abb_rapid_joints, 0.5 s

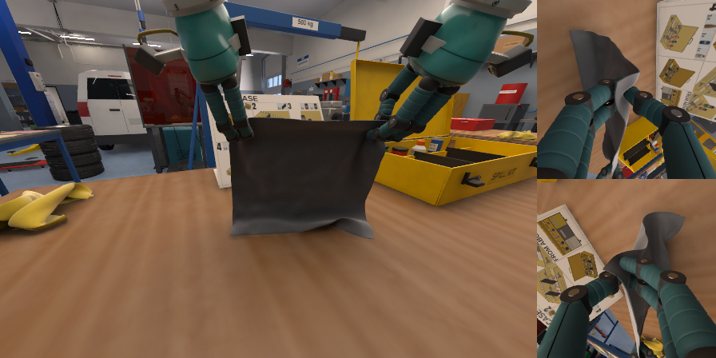R joints 85 73 -65 122 72 -70 -105, 498 -181 1040, 51 15 -85, -86 10 -50, 0, tips 0 -6 145, 12 1 146, -12 3 147. L joints 133 48 -118 114 81 -42 -79, 498 46 1042, 51 -16 -85, 86 9 50, 0, tips 0 6 146, 12 -4 147, -12 -5 148. Torso joints 483. Base. Head 0 22. Camera 201 0 1077, 93 0 -38, 0 -100 0
T_ROB_R: MoveAbsJ [84.7,73.3,-65.0,121.7,71.9,-70.4,-104.8], vmax, fine, tool0;
T_ROB_R: g_MoveTo 0.0;
T_ROB_R: Set_thumb [0.0,-6.3,145.3];
T_ROB_R: Set_index [11.5,0.9,146.1];
T_ROB_R: Set_middle [-11.5,2.7,147.0];
T_ROB_L: MoveAbsJ [133.0,48.2,-118.3,114.4,80.7,-42.4,-78.7], vmax, fine, tool0;
T_ROB_L: g_MoveTo 0.0;
T_ROB_L: Set_thumb [0.0,5.6,146.3];
T_ROB_L: Set_index [11.5,-3.8,147.2];
T_ROB_L: Set_middle [-11.5,-4.9,147.7];
Set_torso [483.2];
Set_base [0.0,0.0,0.0];
Set_head [0.1,22.0];

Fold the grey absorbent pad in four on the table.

T_ROB_R: MoveAbsJ [88.6,77.9,-60.3,124.5,81.7,-73.6,-105.8], vmax, fine, tool0;
T_ROB_R: Set_thumb [0.0,9.2,137.1];
T_ROB_R: Set_index [11.5,-10.9,140.2];
T_ROB_R: Set_middle [-11.5,-10.6,140.7];
T_ROB_L: MoveAbsJ [138.4,52.7,-114.8,117.0,90.2,-45.8,-84.1], vmax, fine, tool0;
T_ROB_L: Set_thumb [0.0,-13.2,136.3];
T_ROB_L: Set_index [11.5,10.3,140.3];
T_ROB_L: Set_middle [-11.5,10.4,140.4];
Set_head [0.2,21.9];
